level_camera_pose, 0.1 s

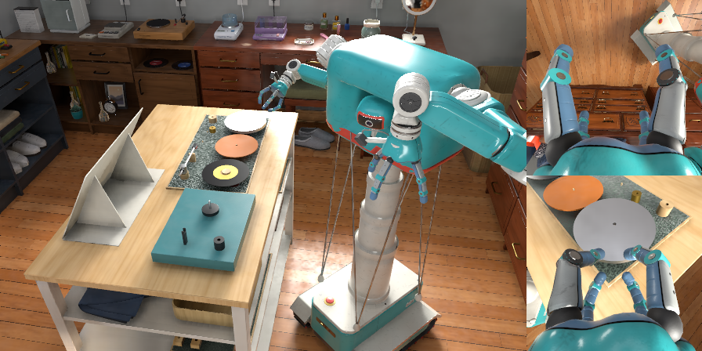R -17 958 1866, -64 53 -56, -18 60 78, 39, tips 0 -26 123, 26 0 123, 0 26 123, -26 0 123. L 279 631 845, 0 100 0, -60 0 80, 126, tips 0 73 123, 73 0 123, 0 -73 123, -73 0 123. Base. Camera 1026, -2 58 81, 100 3 0
R496739717436553444482560578039t500500500i500500500m500500500r500500500 L570658461500600500440500580126t500500500i500500500m500500500r500500500 B500500500

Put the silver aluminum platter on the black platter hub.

R495741716436553444482560578040t500499500i500500501m500500501r500500501
